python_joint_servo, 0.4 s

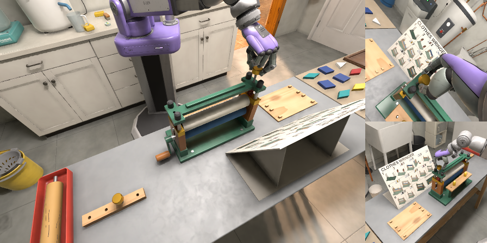R joints -44 101 84 -2 -64 4, 522 473 275, 0 0 -100, 75 66 0, 24, tips 15 28 121, 24 66 123, 7 68 122, -8 28 64, -17 31 56. Torso joints 654. Base. Camera 991 240 586, -65 -4 -76, 2 100 -7
arm.servo_j([-0.772, 1.754, 0.084, -0.035, -1.111, 0.063])
arm.gripper.move(0.024)
arm.move_thumb(0.015, 0.028, 0.121)
arm.move_index(0.024, 0.066, 0.123)
arm.move_middle(0.007, 0.068, 0.122)
arm.move_ring(-0.008, 0.028, 0.064)
arm.move_little(-0.017, 0.031, 0.056)
torso.move(0.654)
base.move(0.000, 0.000, 0.000)

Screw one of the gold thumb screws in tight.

arm.servo_j([-0.837, 1.752, 0.087, -0.289, -1.168, 0.480])
arm.gripper.move(0.009)
arm.move_thumb(0.019, 0.055, 0.109)
arm.move_index(0.022, 0.051, 0.119)
arm.move_middle(0.006, 0.053, 0.117)
arm.move_ring(-0.009, 0.028, 0.063)
arm.move_little(-0.017, 0.031, 0.057)
